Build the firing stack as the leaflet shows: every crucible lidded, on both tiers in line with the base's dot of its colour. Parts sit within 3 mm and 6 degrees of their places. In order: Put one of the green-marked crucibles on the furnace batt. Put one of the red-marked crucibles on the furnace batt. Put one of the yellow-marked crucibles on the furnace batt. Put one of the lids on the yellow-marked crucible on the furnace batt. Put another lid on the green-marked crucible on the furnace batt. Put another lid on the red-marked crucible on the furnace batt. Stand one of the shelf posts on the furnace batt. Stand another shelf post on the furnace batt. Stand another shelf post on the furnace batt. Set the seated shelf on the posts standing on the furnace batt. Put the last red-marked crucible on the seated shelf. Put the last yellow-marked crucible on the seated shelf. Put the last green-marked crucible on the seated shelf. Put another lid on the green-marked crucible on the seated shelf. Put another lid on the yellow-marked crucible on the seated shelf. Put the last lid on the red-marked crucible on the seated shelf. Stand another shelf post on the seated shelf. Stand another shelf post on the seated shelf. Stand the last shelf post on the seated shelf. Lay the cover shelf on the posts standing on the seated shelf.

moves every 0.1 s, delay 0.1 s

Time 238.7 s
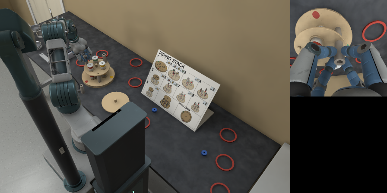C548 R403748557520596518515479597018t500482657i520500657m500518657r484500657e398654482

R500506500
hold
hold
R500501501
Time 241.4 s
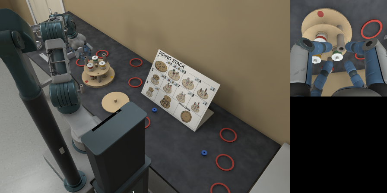C548 R403738554519597517514480597046t500467657i533500658m500533657r468500657e399649477

R497510454493495506500
R498513454492494507500
R498517455492493507500
R497521454492493507500
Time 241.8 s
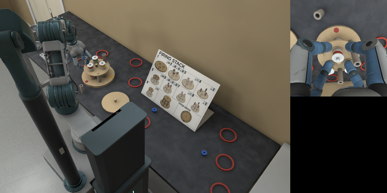C548 R401741536510599510508489599046t500467657i533500658m500533657r468500657e401642466

R497528460493494507500
R498535468494496505500
R498533480496498503500
R498525491
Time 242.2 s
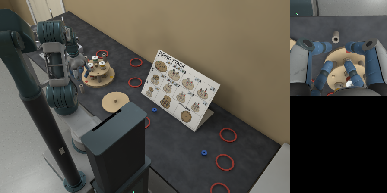C548 R400753519501600502500498600046t500467657i533500658m500533657r468500657e404641463

R498513497
R499505499
hold
hold
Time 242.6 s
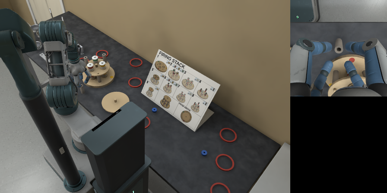C548 R399760516500600500499500600046t500467657i533500658m500533657r468500657e403642467

R501507500
R501514500
R500522500
R500525501
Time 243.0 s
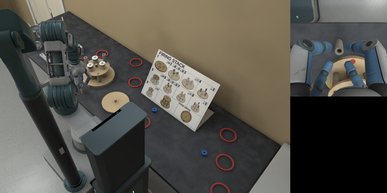C548 R399763516500600500499500600046t500467657i533500658m500533657r468500657e403644469

R499522501
R499515501
R499508501
hold
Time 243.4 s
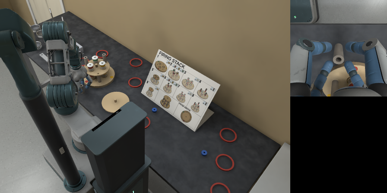C548 R399772516500600500499500600046t500467657i533500658m500533657r468500657e403648475

hold
hold
Rt500504501i494500500m500496501r505500500
hold
Rt500504500i494500500m500495500r505500500
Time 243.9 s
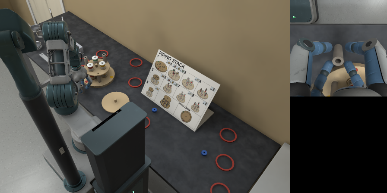C548 R399773516500600500499500600044t500469657i531500658m500531658r469500657e403649475

Rt500506500i494500500m500494500r505500500
Rt500506500i494500500m500494500r505500500
Ri494500500m500494500r505500500
Rt500506500i494500500m500494500r505500500
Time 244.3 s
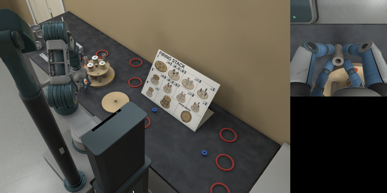C548 R399773516500600500499500600031t500476658i524500658m500525658r475500657e403649475

Rt500506500i494500500m500494500r505500500
Rt500506500i494500500m500494500r505500500
Rt500506500i494500500m500494500r505500500
R500495500t500502499i498500499m500498499r501500499
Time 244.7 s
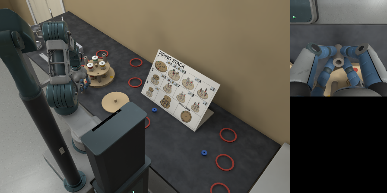C548 R399773516500600500499500600019t500481658i518500658m500519658r480500658e403649475

R499488501t500504497i493500496m500494496r506500497
R501476503500499500500t500507496i489500494m500489494r510500495
R506463506500498500500t500509496i487500493m500486493r513500494
R514456512500495500500t500508496m500487494
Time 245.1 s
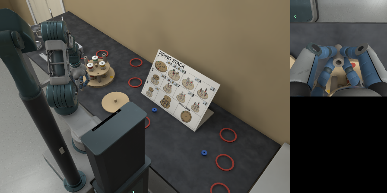C548 R399765517500600500498500600017t500482657i517500658m500518657r481500657e403646472

R522456518499491500500
R529460524499488500500m500488494
R533466529499487500500
R535473530500489500500
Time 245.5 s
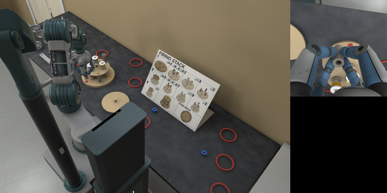C548 R409747525500600500485500599016t500483657i517500657m500518657r481500657e409641466

R534480528500491500500
R529490522500494500500
R519501514
R509506507
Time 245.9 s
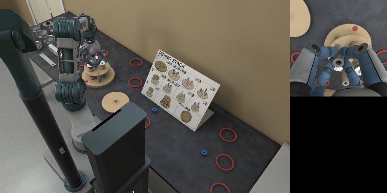C548 R422741536500600500474500596016t500483657i517500657m500518657r481500657e417642471

R503504503
hold
R500500500
hold
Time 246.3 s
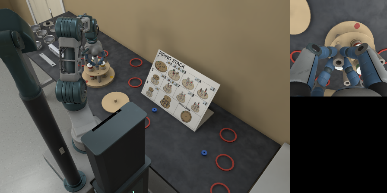C548 R424742537500600500474500596016t500483657i517500657m500518657r481500657e418643474

R500503499501500500500
R500510497503500499500
R499516497503500499500
R498517498502500499500
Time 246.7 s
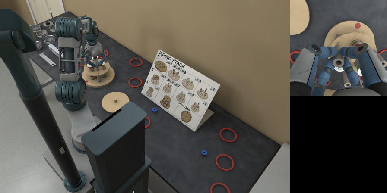C548 R424745537501600502474498596016t500483657i517500657m500518657r481500657e418643473

R499515500
R499511500
R499507500
hold
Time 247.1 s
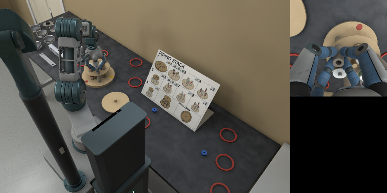C548 R423751536501600503474497596016t500483657i517500657m500518657r481500657e417644475

hold
R500501501t500505498i491500496m500491496r509500496
Rt500502500i497500499m500497499r503500499
Rt500499500i501500500m500501500r499500500
Rt500497500i503500500m500503500r497500500
Rt500495500i505500500m500505500r495500500
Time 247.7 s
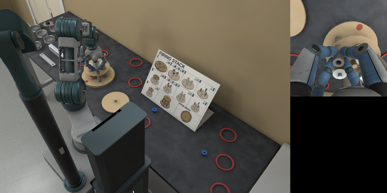C548 R423751536501600503474497596018t500482658i517500658m500519658r480500657e417644476

Rt500482499i519500499m500518499r482500499
Rt500482500i519500500m500517500r483500500
Rt500487500i515500500r487500500
Rr495500500
